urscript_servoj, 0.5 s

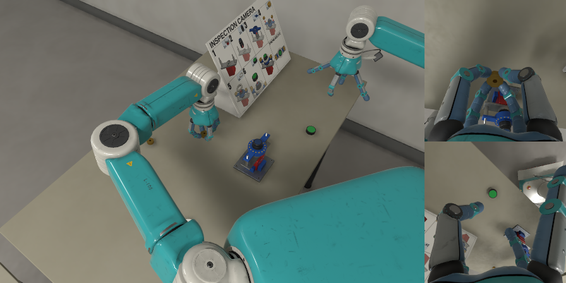R joints 85 61 -60 91 98 -102 -74, 499 -275 220, 0 0 -100, -55 84 0, 50, tips 0 -32 123, 93 0 111, 0 32 123, -95 0 110. L joints 90 42 -77 84 -85 87 68, 515 141 126, 0 0 -100, 99 14 0, 19, tips 0 16 123, 17 0 123, 0 -16 123, -16 0 123. Torso joints 409. Camera -109 305 897, 60 -18 -78, -29 -96 0
servoj([1.4906, 1.0724, -1.0551, 1.5904, 1.7033, -1.7829, -1.2921]) # right
rq_move(154) # right
set_thumb([0.000, -0.032, 0.123]) # right
set_index([0.093, 0.000, 0.111]) # right
set_middle([0.000, 0.032, 0.123]) # right
set_ring([-0.095, 0.000, 0.110]) # right
servoj([1.5703, 0.7363, -1.3414, 1.4704, -1.4757, 1.5197, 1.1834]) # left
rq_move(217) # left
set_thumb([0.000, 0.016, 0.123]) # left
set_index([0.017, 0.000, 0.123]) # left
set_middle([0.000, -0.016, 0.123]) # left
set_ring([-0.016, 0.000, 0.123]) # left
set_torso([0.409])

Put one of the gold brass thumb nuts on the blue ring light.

rq_move(153) # right
set_thumb([0.000, -0.031, 0.123]) # right
set_index([0.096, 0.000, 0.109]) # right
set_ring([-0.097, 0.000, 0.108]) # right
servoj([1.6417, 0.7316, -1.3168, 1.6401, -1.4194, 1.5505, 1.6796]) # left
rq_move(246) # left
set_thumb([0.000, 0.006, 0.118]) # left
set_index([0.001, 0.001, 0.115]) # left
set_middle([0.000, -0.001, 0.115]) # left
set_ring([-0.001, 0.001, 0.115]) # left
